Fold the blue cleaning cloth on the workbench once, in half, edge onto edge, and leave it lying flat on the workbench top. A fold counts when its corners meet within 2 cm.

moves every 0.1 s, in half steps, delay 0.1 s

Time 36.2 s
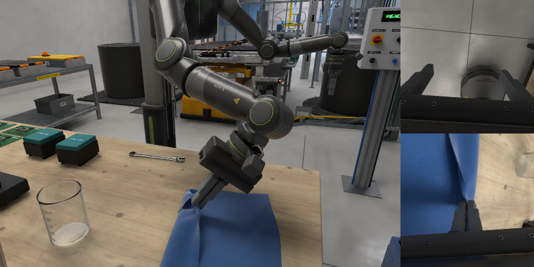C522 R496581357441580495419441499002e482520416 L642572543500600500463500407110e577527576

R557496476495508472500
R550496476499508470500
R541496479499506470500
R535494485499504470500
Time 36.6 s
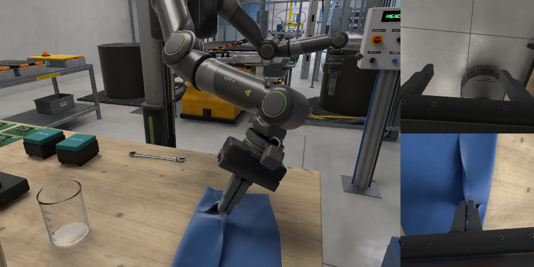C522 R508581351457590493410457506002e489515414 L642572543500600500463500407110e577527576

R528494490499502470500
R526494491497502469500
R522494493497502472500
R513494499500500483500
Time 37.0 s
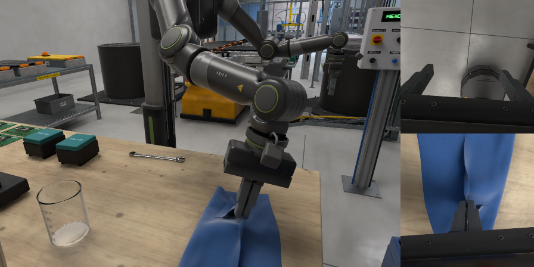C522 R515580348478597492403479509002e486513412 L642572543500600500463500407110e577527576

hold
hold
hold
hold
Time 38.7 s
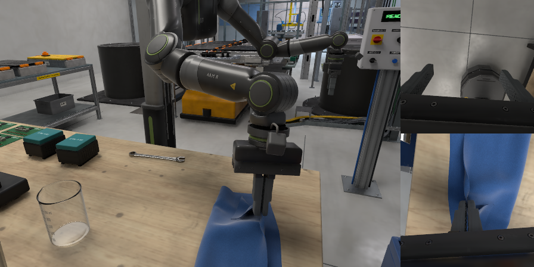C522 R525580350494598484400494504002e478517413 L642572543500600500463500407110e577527576

R508506534515512513500
R503508528518512512500
R499504516512508508500
R496500509505502503500
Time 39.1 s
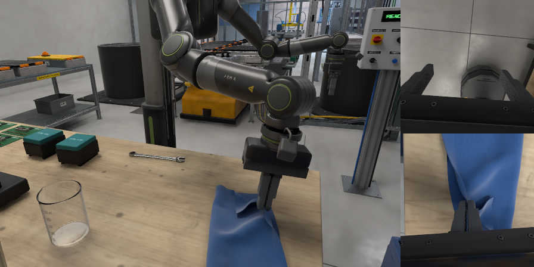C522 R527582356485599495402485510002e487516414 L642572543500600500463500407110e577527576

R497496505
hold
hold
R492496497501510498500
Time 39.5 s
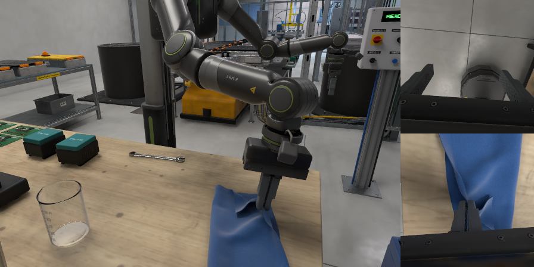C522 R526582356484599497402484510002e488516414 L642572543500600500463500407110e577527576

R485494490504520498500
R483492486505524496500
R486496488504522498500
R496502499493512510500
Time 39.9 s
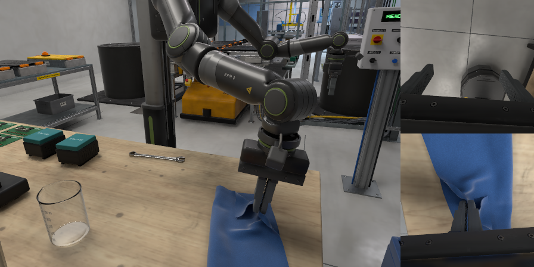C522 R524582353486599502404486524002e491512412 L642572543500600500463500407110e577527576

R505506511482502524500
R510510517475496529500
R510510517479494527500
R499506512494496508500
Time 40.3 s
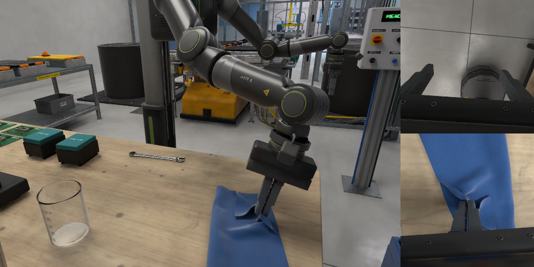C522 R526584354470595490408473528002e497514415 L642572543500600500463500407110e577527576

R488500507511498488500
R481498504519498479500
R481498504520496477500
R484496506520496477500
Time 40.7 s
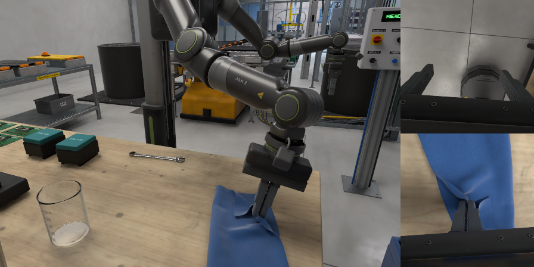C522 R524585354477597497405478523002e495514415 L642572543500600500463500407110e577527576

R487496505519496479500
R491496506512498486500
hold
hold
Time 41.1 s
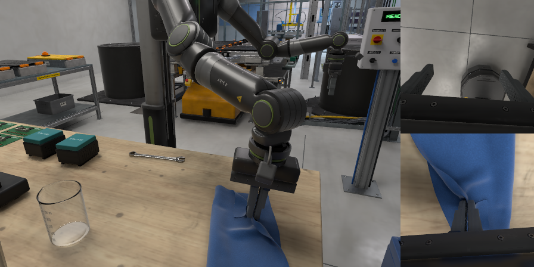C522 R522586355489599507403488519002e491511412 L642572543500600500463500407110e577527576

hold
hold
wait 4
R510494510494492501500
R523494513489488502532
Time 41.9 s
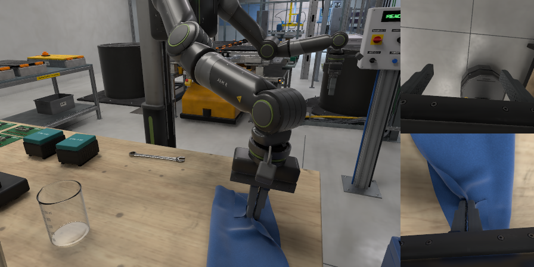C522 R522585354489599507403488519002e491511412 L642572543500600500463500407110e577527576

R517496511492492502500
hold
R499494504
hold
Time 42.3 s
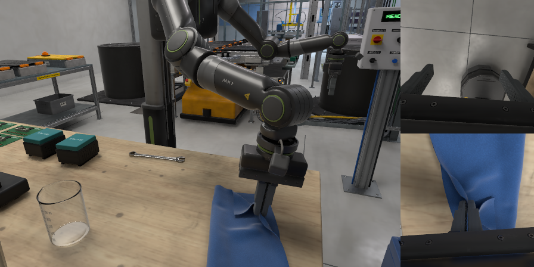C522 R525585356488599501402487514007e490514413 L642572543500600500463500407110e577527576

R497490505
R497486505
R497474505
R499462504
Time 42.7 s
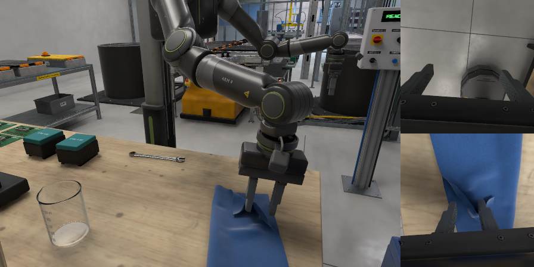C522 R525583356488599502402487514034e489514413 L642572543500600500463500407110e577527576

R494452501499500494500
R488450499498500492500
R490468500
R496488502
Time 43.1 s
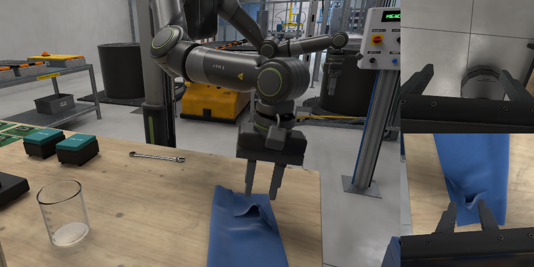C522 R524574355491600500401491514034e481513411 L642572543500600500463500407110e577527576

hold
hold
hold
hold
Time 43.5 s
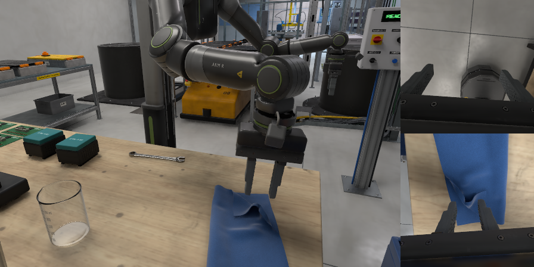C522 R524574355491600501401491514034e481513411 L642572543500600500463500407110e577527576

R496496502
hold
hold
hold
R488498507501458498495
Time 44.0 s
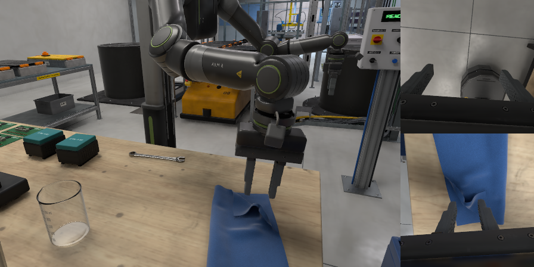C522 R524574355491600501401491514034e481513411 L642572543500600500463500407110e577527576

R479500510502416497500
R474502509502402497500
R476506510502402497505
R480510508504402498500
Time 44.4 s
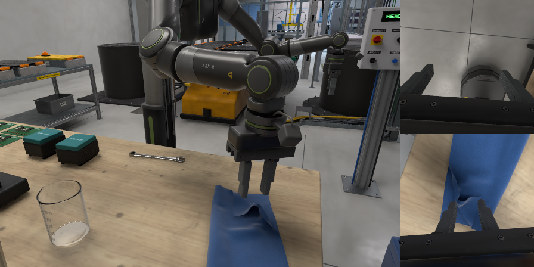C522 R521574356493600498407493465030e474514411 L642572543500600500463500407110e577527576

R486512507503402499500
R490514508502402497500
R490518508502404497500
R491524506501420498500
